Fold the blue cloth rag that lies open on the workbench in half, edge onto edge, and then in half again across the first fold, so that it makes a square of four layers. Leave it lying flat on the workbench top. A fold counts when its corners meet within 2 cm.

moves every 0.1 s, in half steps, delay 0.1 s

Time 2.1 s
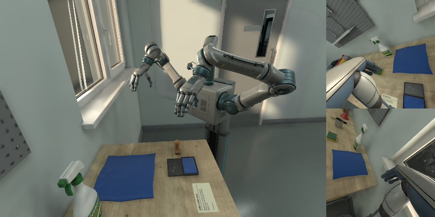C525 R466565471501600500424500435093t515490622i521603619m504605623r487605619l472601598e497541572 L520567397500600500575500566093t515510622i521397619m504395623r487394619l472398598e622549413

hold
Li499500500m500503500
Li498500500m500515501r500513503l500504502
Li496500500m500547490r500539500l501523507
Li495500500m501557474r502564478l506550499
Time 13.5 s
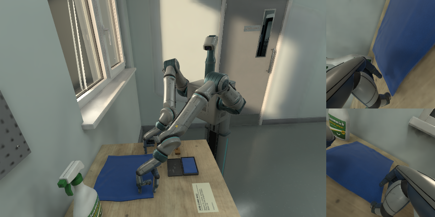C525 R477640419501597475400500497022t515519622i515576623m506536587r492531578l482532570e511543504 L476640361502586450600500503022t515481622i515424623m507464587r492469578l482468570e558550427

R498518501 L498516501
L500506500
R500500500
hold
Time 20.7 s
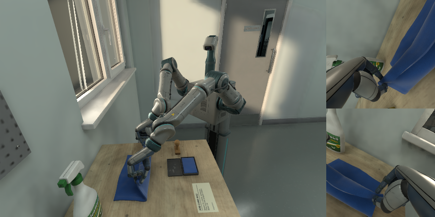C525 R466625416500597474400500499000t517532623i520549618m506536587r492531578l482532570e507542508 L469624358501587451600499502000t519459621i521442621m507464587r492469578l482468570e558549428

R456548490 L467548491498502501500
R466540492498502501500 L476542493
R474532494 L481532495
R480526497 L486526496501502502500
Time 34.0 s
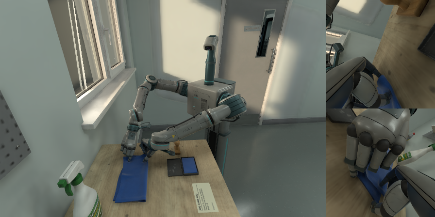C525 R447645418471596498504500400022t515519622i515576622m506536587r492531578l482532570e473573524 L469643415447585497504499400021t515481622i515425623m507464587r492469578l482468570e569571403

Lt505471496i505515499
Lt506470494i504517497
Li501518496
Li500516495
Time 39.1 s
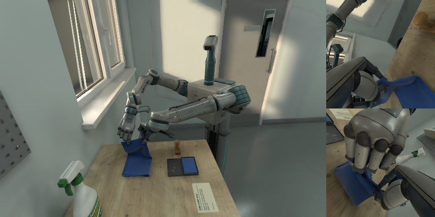C525 R448620415471596500502501400000t518542620i520560622m506536587r492531578l482532570e477564523 L470618412447585499502500400000t518460621i522441622m507464587r492469578l482468570e573562406

R504540470e503522469 L504542470
R503536477 L503538477
R505528484 L505530484
R504524486 L504524486
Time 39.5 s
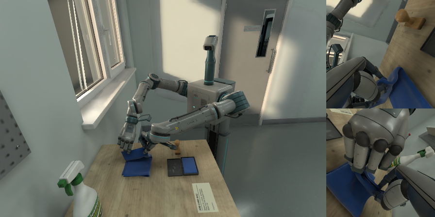C525 R449628408471596500501500400000t518542620i520560622m506536587r492531578l482532570e478569516 L471627405447585499501500400000t518460621i522441622m507464587r492469578l482468570e572567404

R502514492498502501500 L502514492
R501506497
hold
hold
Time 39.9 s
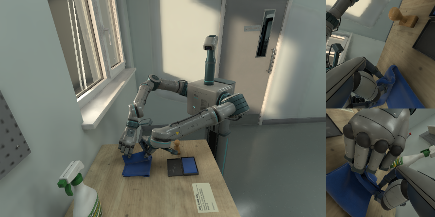C525 R449632406471596500500500400000t518542620i520560622m506536587r492531578l482532570e478570514 L471631403448585499501500400000t518460621i522441622m507464587r492469578l482468570e572569403

hold
hold
R503506496502498499500 L504506495501502502500
R505512493 L505512493
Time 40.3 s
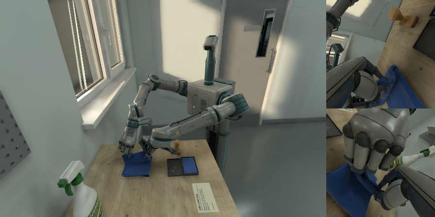C525 R449632406470596500500500400000t518542620i520560622m506536587r492531578l482532570e478570514 L471631403447585499501500400000t518460621i522441622m507464587r492469578l482468570e572569403

R505518493 L503518494
R500518496 L503520496
R500518500 L502520499
R500516500 L500516500
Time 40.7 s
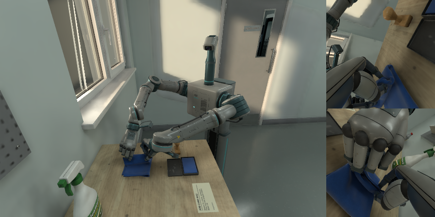C525 R450635405471596500501500400000t518542620i520560622m506536587r492531578l482532570e479572512 L472635402447585500501500400000t518460621i522441622m507464587r492469578l482468570e572571402

R500510500
L500502500
hold
hold
Lt499518501i499491501
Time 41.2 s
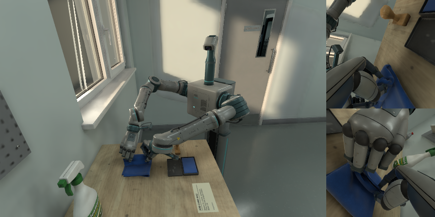C525 R450637405471596500501500400000t518542620i520560622m506536587r492531578l482532570e479572512 L472636402447585500500500400000t518460621i522441622m507464587r492469578l482468570e572571402

hold
Li499490501
Li500492500
Li500495500
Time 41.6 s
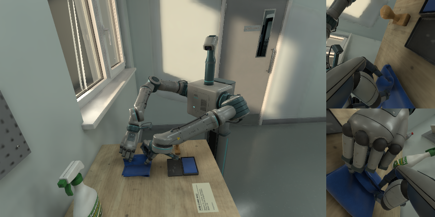C525 R450637405471596500501500400000t518542620i520560622m506536587r492531578l482532570e479572512 L472636402447585500500500400012t517476622i521433623m507464587r492469578l482468570e572571402

hold
hold
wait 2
Rt498485502i501510501
Rt497481502
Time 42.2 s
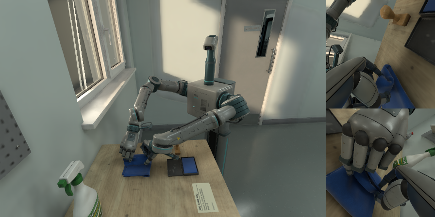C525 R450637405471596500501500400000t518542620i520560622m506536587r492531578l482532570e479572512 L472636402447585500500500400017t516478622i521428623m507464587r492469578l482468570e572571402

Ri500512501
Ri500507501
hold
hold
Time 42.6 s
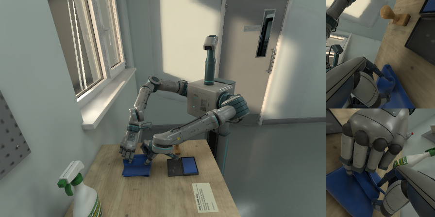C525 R450637405471596500501500400015t516524622i521572623m506536587r492531578l482532570e479572512 L472636402447585500500500400017t516478622i521428623m507464587r492469578l482468570e572571402

hold
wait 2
R499500487 L499500487
R501500472 L499500473
R503500464 L498502464
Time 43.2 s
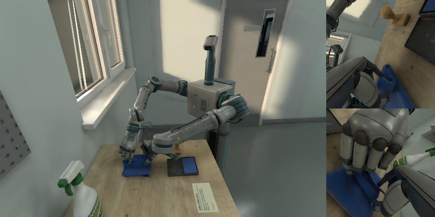C525 R450637404471596500501500400016t515523622i521573623m506536587r492531578l482532570e479573511 L472636401447585500500500400017t516478622i521428623m507464587r492469578l482468570e571572402

R501500461 L499502462
R501498461 L501498461
R500496463 L499496462
R499484473 L499492469
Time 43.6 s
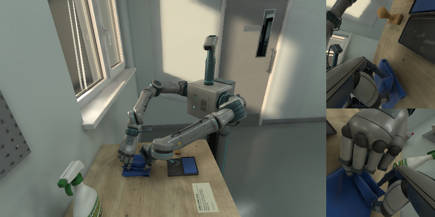C525 R450637396471596500501501400016t515523622i521573623m506536587r492531578l482532570e483578503 L472636393447585500500500400017t516478622i521428623m507464587r492469578l482468570e569575402

R498472485 L498490476
R500506504500500500500 L499502507
R501520511
hold
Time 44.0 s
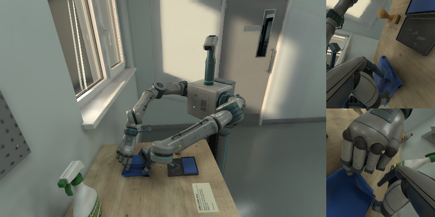C525 R450635393471596500501501400016t515523622i521573623m506536587r492531578l482532570e486579499 L472635389447585500500500400017t516478622i521428623m507464587r492469578l482468570e567577402

hold
hold
R501486493 L501494490
R500472488498500501500 L501490481
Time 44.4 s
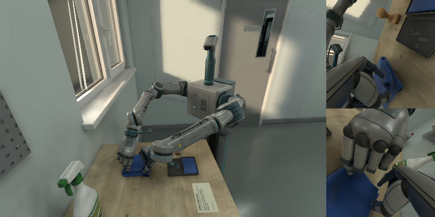C525 R450636393471596500501501400016t515523622i521573623m506536587r492531578l482532570e485579500 L472636390447585500501500400017t516478622i521428623m507464587r492469578l482468570e568576402

R496466493 L496500477
R493464499 L492514477
R492472502 L491524484
R495480503 L495530496
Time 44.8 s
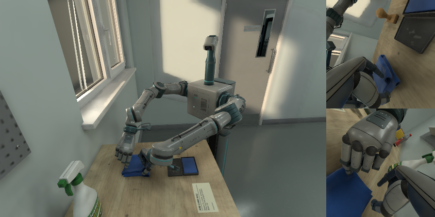C525 R450630392471596500501500400016t515523622i521573623m506536587r492531578l482532570e487578498 L471636385447585500500500400017t516478622i521428623m507464587r492469578l482468570e565580403

R496486505 L500528500
R497488504 L502522499
L500514500
hold
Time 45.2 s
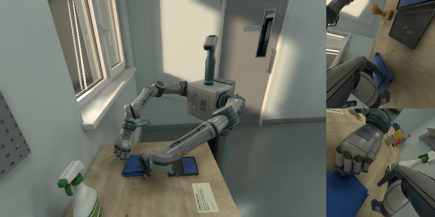C525 R449626393471596500501500400016t515523622i521573623m506536587r492531578l482532570e487577499 L471641385447585500500500400017t516478622i521428623m507464587r492469578l482468570e563583403

hold
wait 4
R497502499
hold
hold
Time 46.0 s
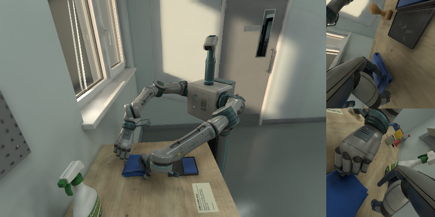C525 R448626393471596500501500400016t515523622i521573623m506536587r492531578l482532570e487577499 L471642385447585500500500400017t516478622i521428623m507464587r492469578l482468570e563583403

hold
R499490498 L499478498
R500478500 L502452499
R500468504 L508432502
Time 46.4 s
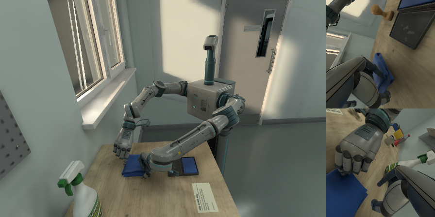C525 R448625393471596500501500400016t515523622i521573623m506536587r492531578l482532570e487577499 L471638384447585500501500400017t516478622i521428623m507464587r492469578l482468570e563582403

R501466513 L520424507
R499470526 L538428511
R495474537e476472543 L554440515
R495480540e475476546 L558452518
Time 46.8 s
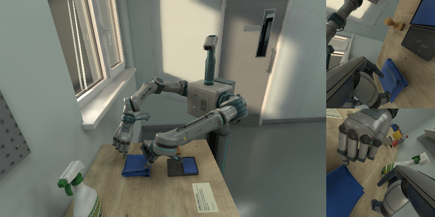C525 R448618397471596500501500400016t515523622i521573623m506536587r492531578l482532570e486572502 L477623386447585499501500400017t516478622i521428623m507464587r492469578l482468570e570573402

R497486536e480480539 L554464518
R496488530e486484533 L547474515
R497492523e490488524 L535480510
R498496513e493494513 L519490505
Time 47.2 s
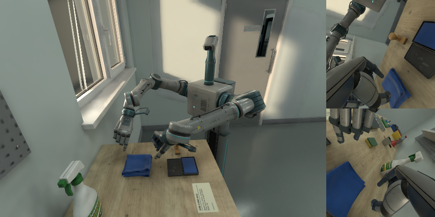C525 R447614404471596499501499400016t515523622i521573623m506536587r492531578l482532570e481567511 L488616390446584499501500400017t516478622i521428623m507464587r492469578l482468570e585565400

L505498502
R500502500 L500502500
hold
hold
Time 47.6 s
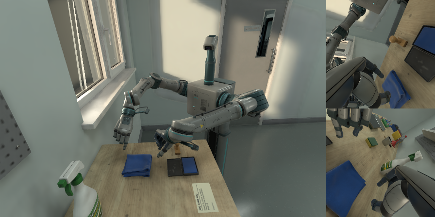C525 R447614405471596500501500400016t515523622i521573623m506536587r492531578l482532570e481567513 L489615390447585500501500400017t516478622i521428623m507464587r492469578l482468570e588564400

hold
hold
hold
hold
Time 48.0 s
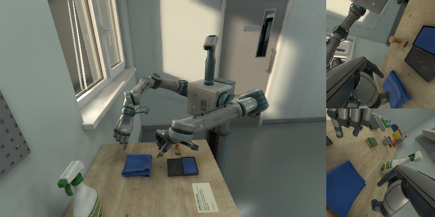C525 R447614405471596500501500400016t515523622i521573623m506536587r492531578l482532570e481567513 L489615390447585500501500400017t516478622i521428623m507464587r492469578l482468570e588564400

hold
hold
hold
hold
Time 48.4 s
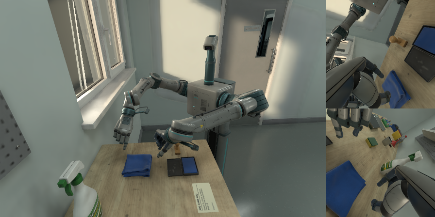C525 R447614405471596500501500400016t515523622i521573623m506536587r492531578l482532570e481567513 L489615390447585500501500400017t516478622i521428623m507464587r492469578l482468570e588564400

done
